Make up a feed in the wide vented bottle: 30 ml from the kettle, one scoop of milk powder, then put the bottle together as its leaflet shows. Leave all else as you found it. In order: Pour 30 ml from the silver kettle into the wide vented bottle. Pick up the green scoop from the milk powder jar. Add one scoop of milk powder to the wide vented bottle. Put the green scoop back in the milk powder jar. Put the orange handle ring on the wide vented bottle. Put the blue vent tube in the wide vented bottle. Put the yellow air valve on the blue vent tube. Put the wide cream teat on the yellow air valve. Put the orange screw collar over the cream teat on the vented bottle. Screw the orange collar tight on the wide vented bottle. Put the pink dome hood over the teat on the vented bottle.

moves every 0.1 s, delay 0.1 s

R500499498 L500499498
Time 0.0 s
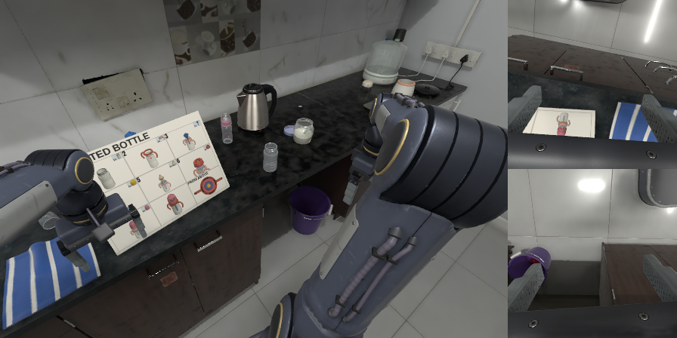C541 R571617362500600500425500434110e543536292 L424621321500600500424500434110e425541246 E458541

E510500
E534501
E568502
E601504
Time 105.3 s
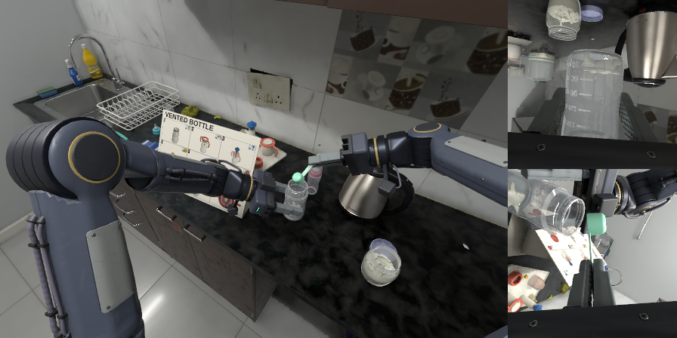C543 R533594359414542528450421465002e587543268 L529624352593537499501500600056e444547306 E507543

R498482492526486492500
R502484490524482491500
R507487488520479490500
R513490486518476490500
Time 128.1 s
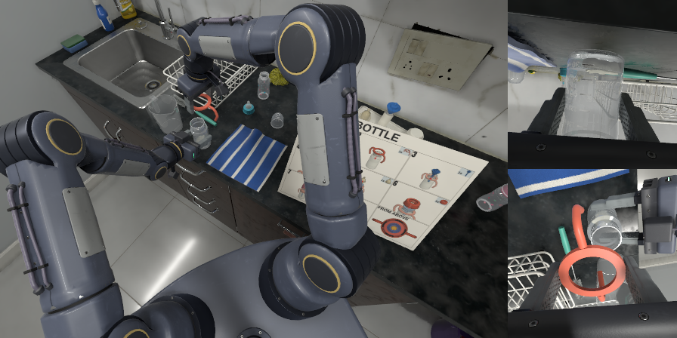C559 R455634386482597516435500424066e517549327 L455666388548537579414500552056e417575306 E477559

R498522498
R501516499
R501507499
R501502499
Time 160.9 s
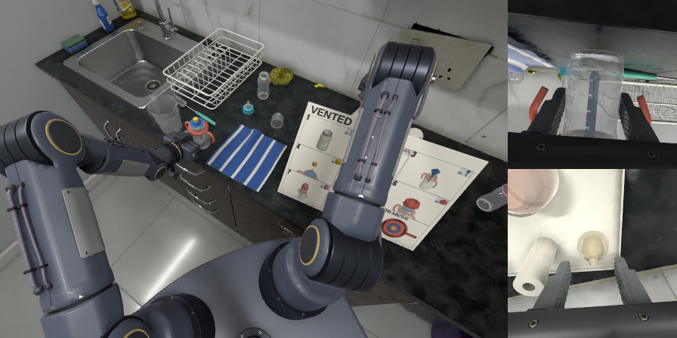C559 R607661414517597517428500570047e564569341 L455666388548537579414500552056e416575306 E477559

hold
R499498499
hold
hold
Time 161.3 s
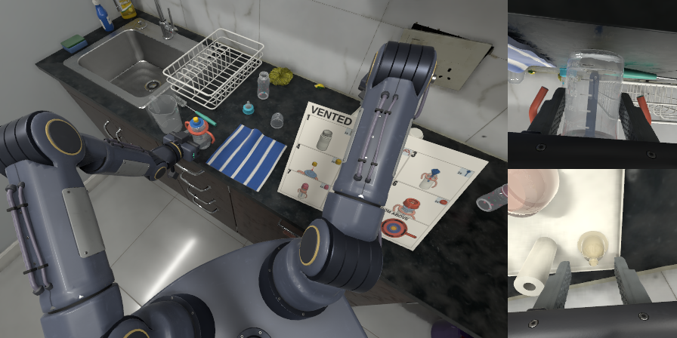C559 R606661414517597517428500570047e564569341 L455666388548537579414500552056e416575306 E477559

R501510501
R503522503
R504527503
R504526503
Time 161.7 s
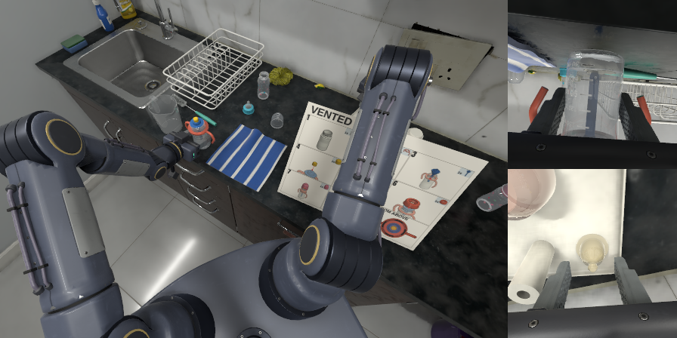C559 R607666415517597517428500570047e564573343 L455666388548537579414500552056e416575306 E477559

R503518503
R502510501501500500495
R501503500
R499501499500500500495
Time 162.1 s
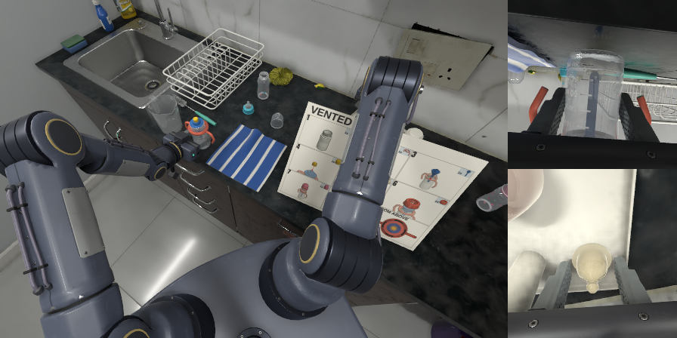C559 R609675416517597517429500570047e566579345 L454666388548537579414500552056e416575306 E477559

R499499499
R499498499500500500495
hold
R499499499500500500495
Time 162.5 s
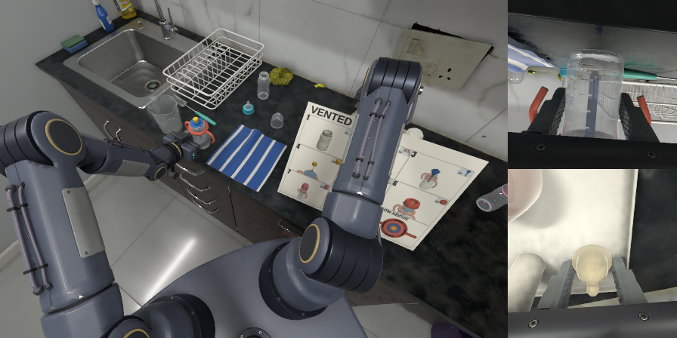C559 R609675416517597517429500570042e566579346 L455666388548537579414500552056e416575306 E477559

hold
R500499499500500500495
hold
hold
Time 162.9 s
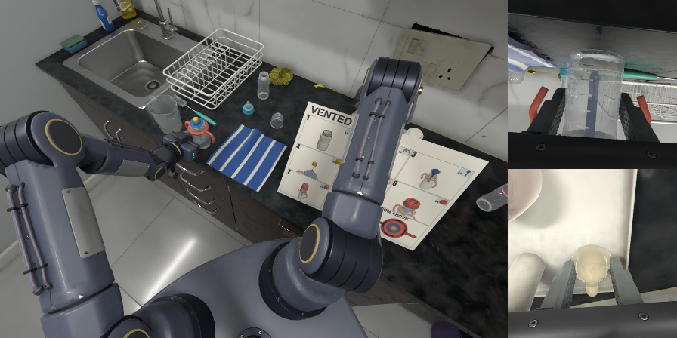C559 R609675416517597517429500570037e566580346 L455666388548537579414500552056e416575306 E477559

hold
R499499498500500500495
hold
R499496499500500499495
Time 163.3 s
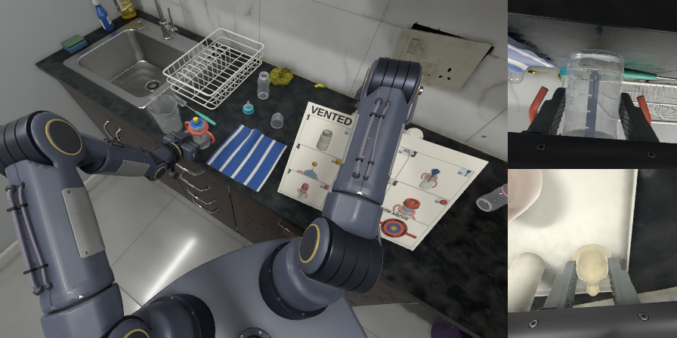C559 R609675416517597517429500570033e566580346 L455666388548537579414500552056e416575306 E477559

R499486499
R498474500501499500500
R492457501500498500504
R485444502500497500500
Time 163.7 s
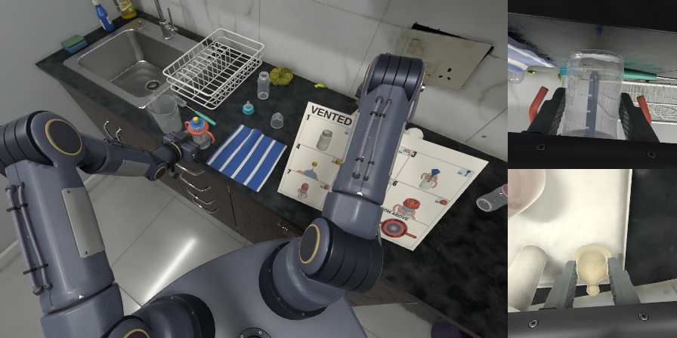C559 R608668416517597518428500569033e564574343 L455666388548537579414500552056e416575306 E477559

R479437503500497500500
R478439503500497500500
R475444502500496500500
R469449499500494500500
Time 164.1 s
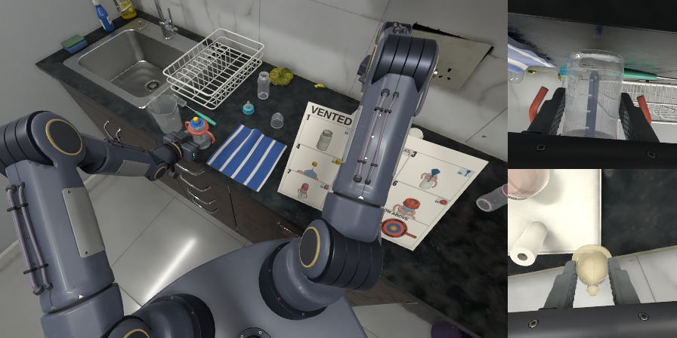C559 R599642418516597519425500566033e559561337 L455666388548537579414500552056e416575306 E477559

R458461495499488500500
R446471493499481500500
R437483490500478500500
R431490488500477501500
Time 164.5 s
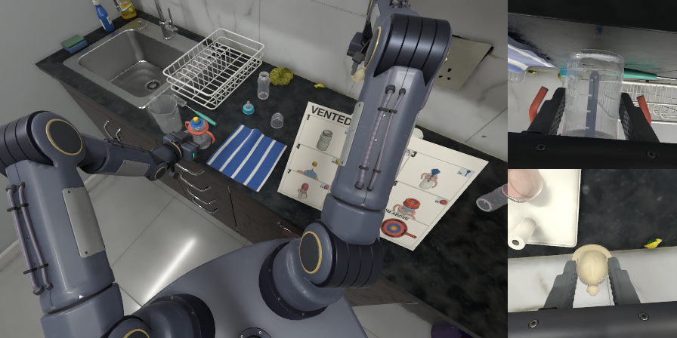C559 R580627417513597521413501549033e553550329 L455666388548537579414500552056e416575306 E477559

R428492487500475501500
R428493487500475500500
R430495486500476500500
R430498485500476500500
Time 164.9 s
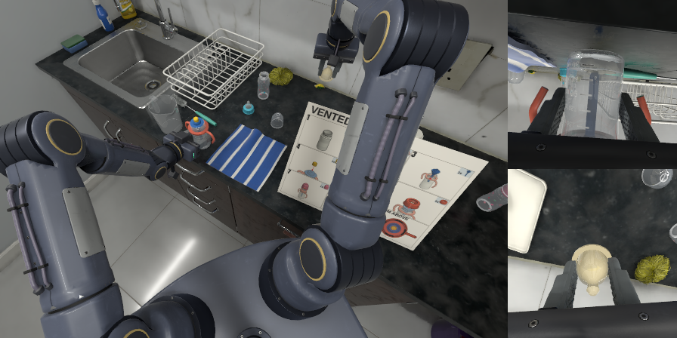C559 R550625412504597524401500515033e547543322 L455666388548537579414500552056e416575306 E477559

R431501483499477500500
R433502482499478500500
R430505481500478501500
R431507481500479501500
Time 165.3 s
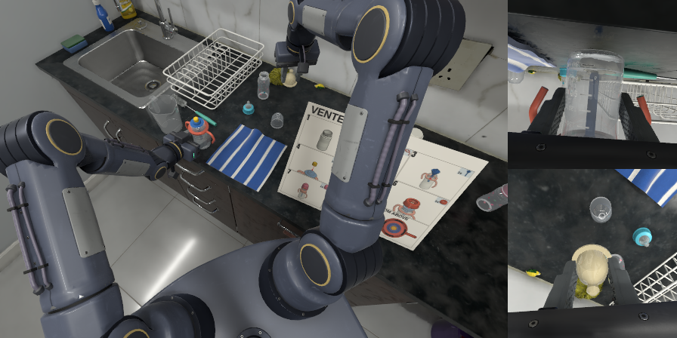C559 R521625405496597524402501480033e542541320 L455666388548537579414500552056e416575306 E477559

R433508480500479500500
R432509478500478500500
R432510477500478500500
R432510478500479500500
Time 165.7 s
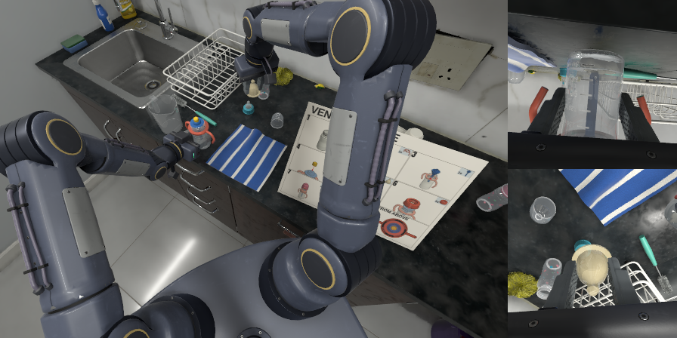C559 R492629397489597521413500451033e533542322 L455666388548537579414500552056e416575306 E477559

R432509479500479501500
R433510479500479501500
R439513480500481501500
R448515483500484500500
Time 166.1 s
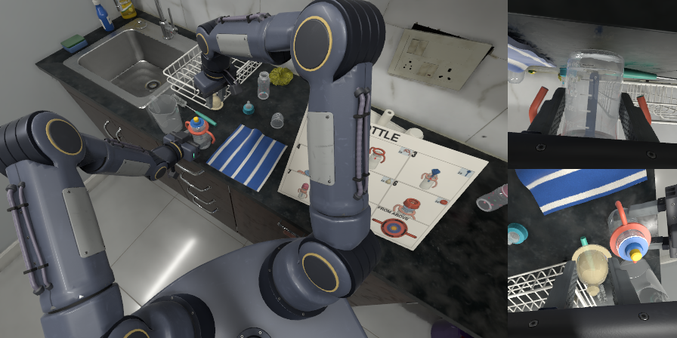C559 R463634389483597516432500427033e521547326 L455666388548537579414500552056e417575306 E477559

R470515489500490500500
R490513495
R501507499
hold
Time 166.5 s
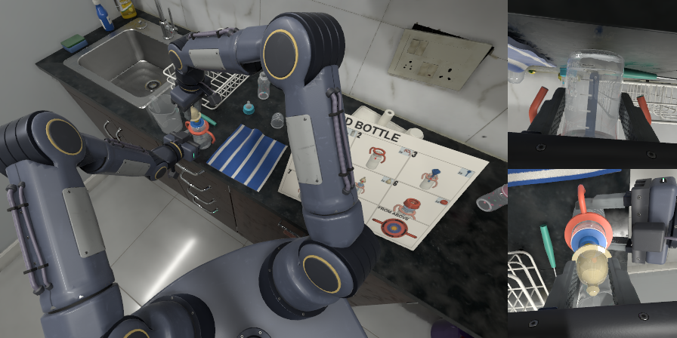C559 R452640385481597514441500419033e516551329 L455666388548537579414500552056e417575306 E477559

hold
hold
hold
hold
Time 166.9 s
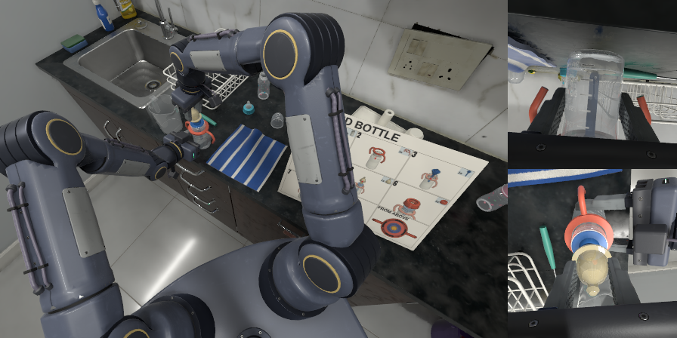C559 R452641385481597514441500419033e516551329 L455666388548537579414500552056e417575306 E477559

R502500499
hold
hold
hold
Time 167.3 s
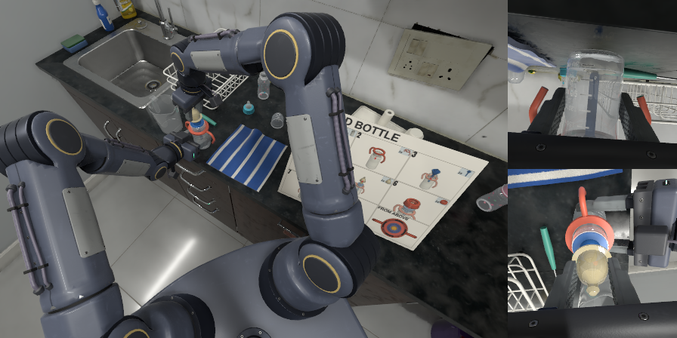C559 R453641385481597514441500419033e517551329 L455666388548537579414500552056e417575306 E477559

R501502500
R501505500
R501508499
R501509499
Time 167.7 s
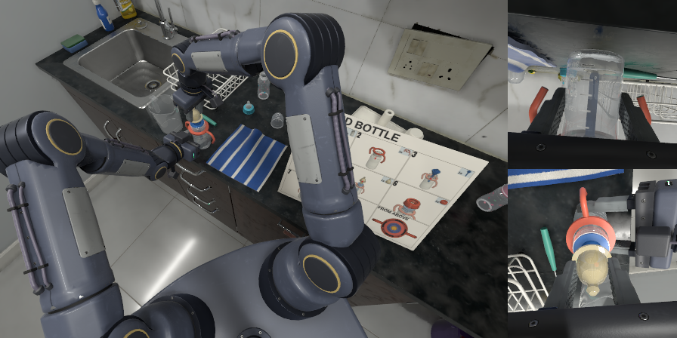C559 R453642386481597514441500419033e516551329 L455666388548537579414500552056e417575306 E477559

R501510499
R501509499
R500507499
R500504498500500500514
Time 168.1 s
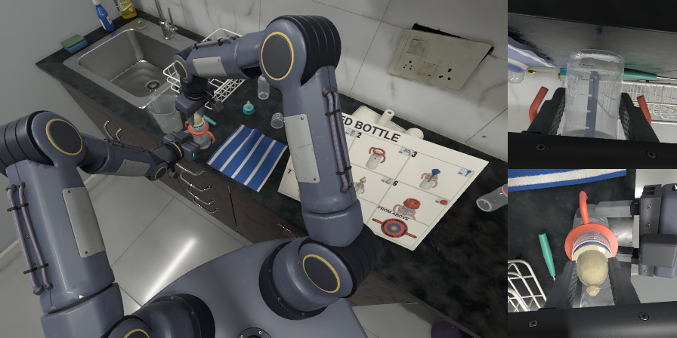C559 R453647386481597514441500419033e516553330 L455666388548537579414500552056e417575306 E477559

R500502498500500500513
hold
hold
hold
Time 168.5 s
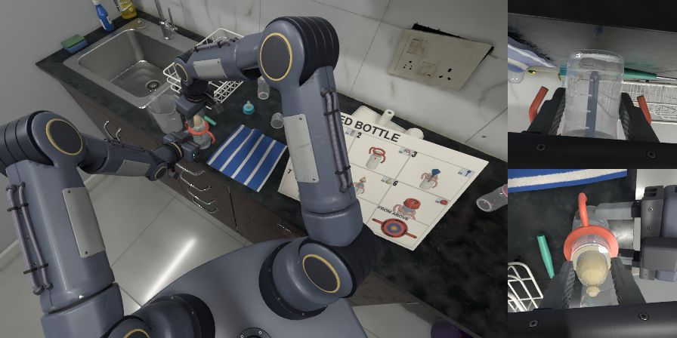C559 R453648385481597514441500419047e515553331 L455666388548537579414500552056e417575306 E477559

hold
hold
hold
hold
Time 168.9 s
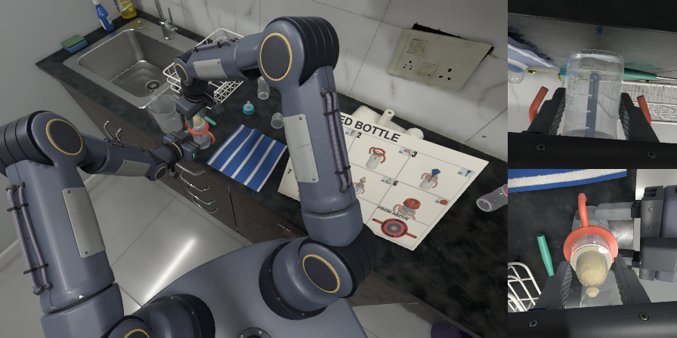C559 R453648385481597514441500419046e515553331 L455666388548537579414500552056e417575306 E477559

hold
hold
hold
hold
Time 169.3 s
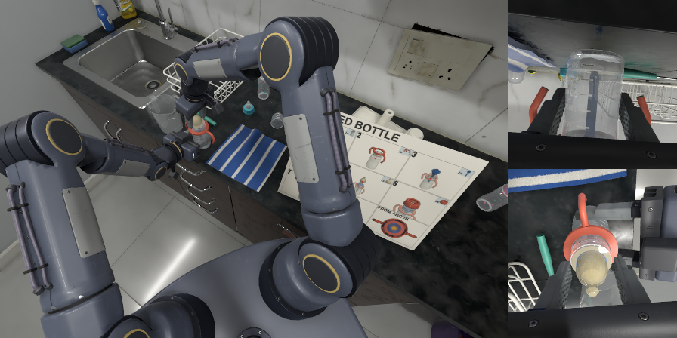C559 R453648385481597514441500419046e515553331 L455666388548537579414500552056e417575306 E477559

hold
hold
hold
hold
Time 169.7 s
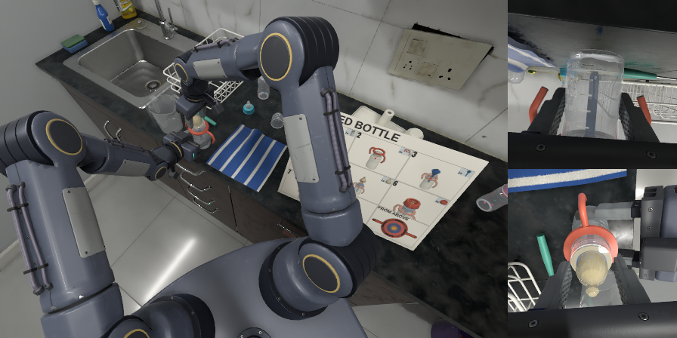C559 R453648385481597514441500419046e515553331 L455666388548537579414500552056e417575306 E477559

hold
hold
hold
hold
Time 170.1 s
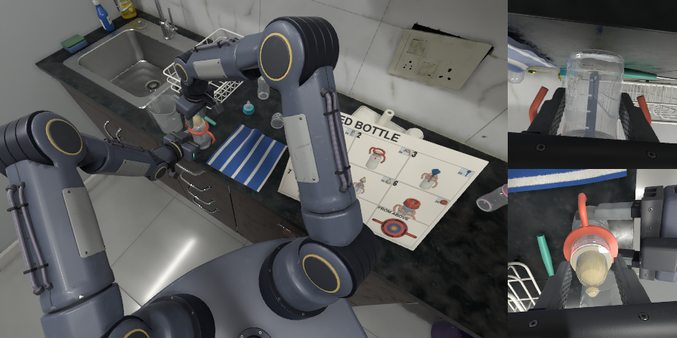C559 R453648385481597514441500419046e515553331 L455666388548537579414500552056e417575306 E477559

hold
hold
hold
hold
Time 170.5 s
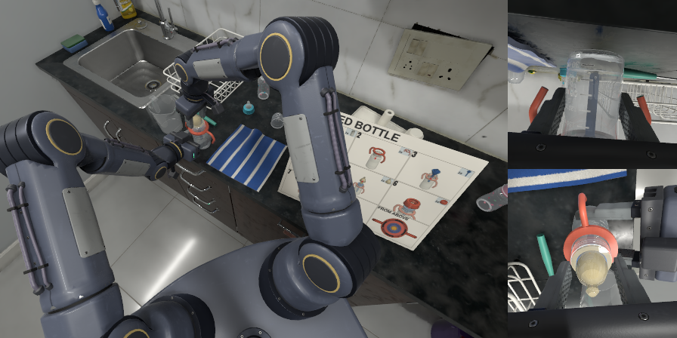C559 R453648385481597514441500419046e515553331 L455666388548537579414500552056e417575306 E477559

hold
R501487499
R501473500
R502461500
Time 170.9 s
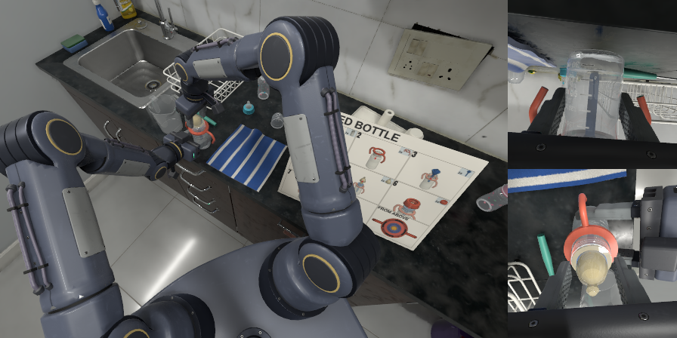C559 R453644385481597514441500419046e517551329 L455666388548537579414500552056e417575306 E477559

R507458501500500500531
R526465507500501499500
R546479513499501498500
R561488517498501498500
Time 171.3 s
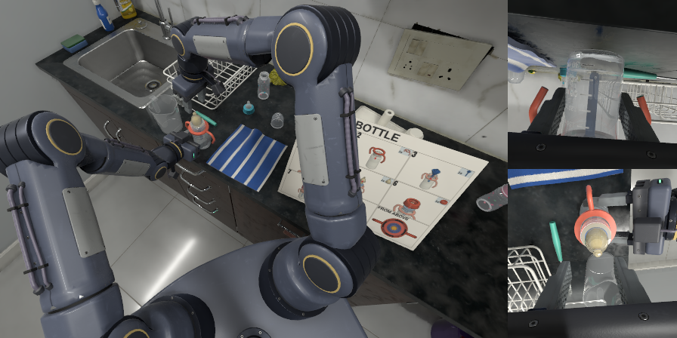C559 R461629388482597514440500420046e525546326 L455666388548537579414500552056e417575306 E477559

R566492517498500498500
R568493517498500497500
R567493518498501497500
R568493519
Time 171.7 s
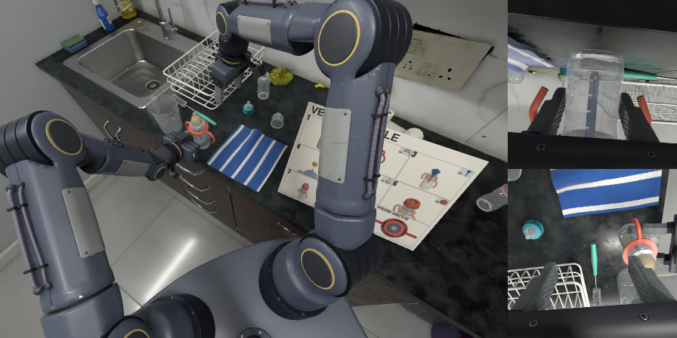C559 R488626395485598511440500420077e538544325 L455666388548537579414500552056e416575306 E477559

R568494517499501497500
R566494512498501497500
R568495508498501497500
R568497502498500497500
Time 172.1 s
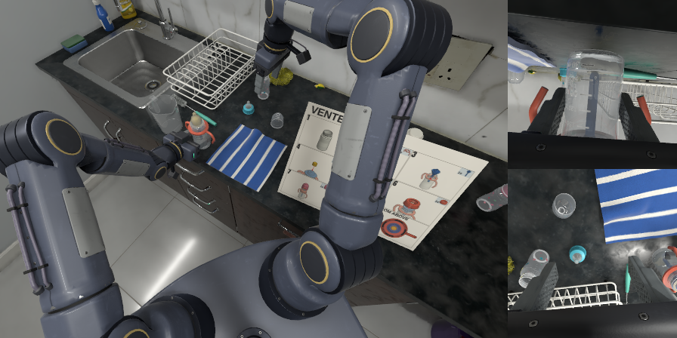C559 R513624401488599509439500421077e546544324 L455666388548537579414500552056e416575306 E477559

R566498496499500497500
R565499490499501498500
R565501484498501498500
R563503479498501498500
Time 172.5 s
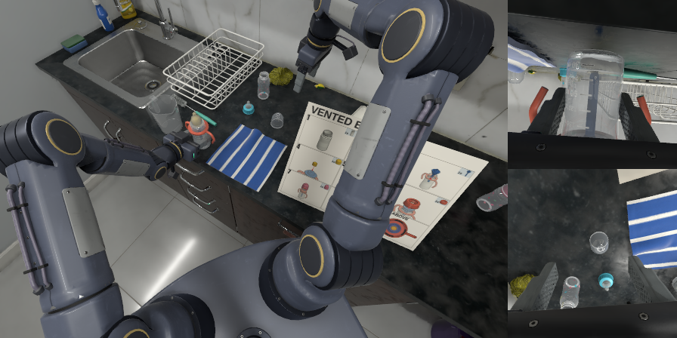C559 R545623399491599507438500421077e558543319 L455666388548537579414500552056e416575306 E477559

R562503475499501498500
R563502472499501497500
R564503471498500497500
R564504471498500498500
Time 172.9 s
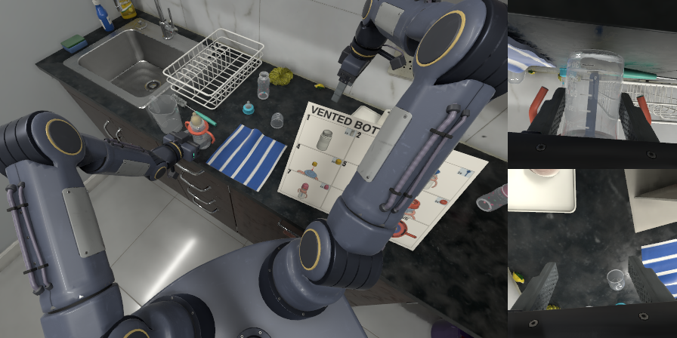C559 R572625389495600505438500422077e565541312 L455666388548537579414500552056e416575306 E477559

R562504471499501498500
R565503470499501497500
R564503470498501498500
R562506472498501498500
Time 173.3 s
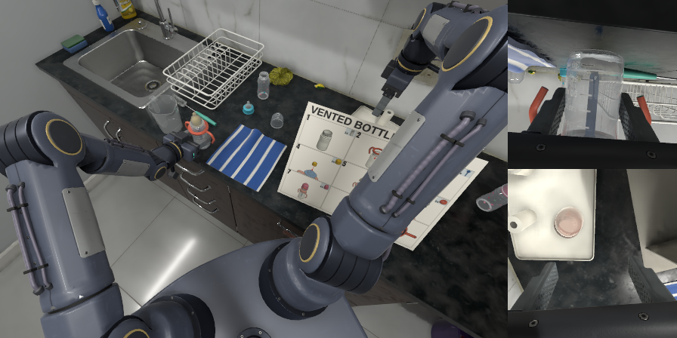C559 R596627378497600503437500422077e569541309 L455666388548537579414500552056e416575306 E477559

R556511474499500498500
R543520478499500498500
R528528483
R517537487
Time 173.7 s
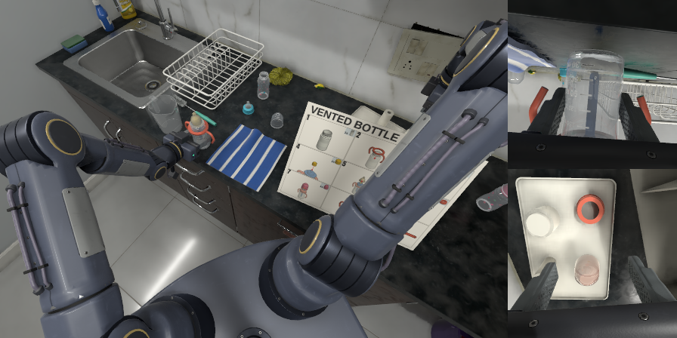C559 R621634367499600500437500423077e576546311 L454666388548537579414500552056e416575306 E477559

R510542490
R506547491
R504546492
R502536494
